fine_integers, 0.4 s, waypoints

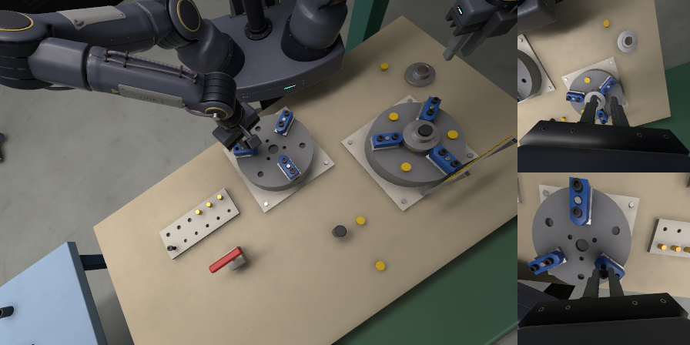R 337 -90 153, -1 1 -100, 60 -80 -1, 16. L 303 398 292, 0 -1 -100, 0 100 -1, 24. Base. Camera 638 22 763, -31 -14 -94, 13 97 -19
33656,-9014,15325,-29675,-9900,105,1555,30267,39793,29203,-63,-31415,83,2440,0,0,0

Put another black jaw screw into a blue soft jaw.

33701,-9061,14295,-29679,-9893,95,0,30291,39803,29194,-63,-31415,82,2440,4,6,1
